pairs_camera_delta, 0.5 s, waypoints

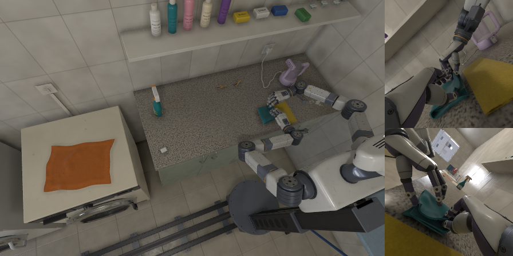R 545 -157 1417, -50 49 72, -81 5 -59, 1, tips 16 37 126, 22 53 127, 4 51 126, -13 47 122, -28 48 110. L 563 -73 1379, -24 -14 96, 19 96 19, 43, tips 25 -38 125, 21 -99 126, 4 -93 126, -12 -94 122, -28 -95 107. Base. Camera 1196, 10 -42 -90

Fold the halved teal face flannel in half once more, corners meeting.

R: position x=+0 y=+0 z=+0 grip=-1 thumb thumb_x=+4 thumb_y=+39 thumb_z=-19 index index_x=-3 index_y=-22 index_z=-10 middle middle_x=+1 middle_y=-10 middle_z=-5 ring ring_x=+0 ring_y=+0 ring_z=+0 little little_x=+0 little_y=+0 little_z=+0 | L: position x=+1 y=-1 z=+6 grip=-1 thumb thumb_x=+0 thumb_y=-1 thumb_z=+0 index index_x=+0 index_y=+0 index_z=+0 middle middle_x=+0 middle_y=+0 middle_z=+0 ring ring_x=+0 ring_y=+0 ring_z=+0 little little_x=+0 little_y=-1 little_z=+0
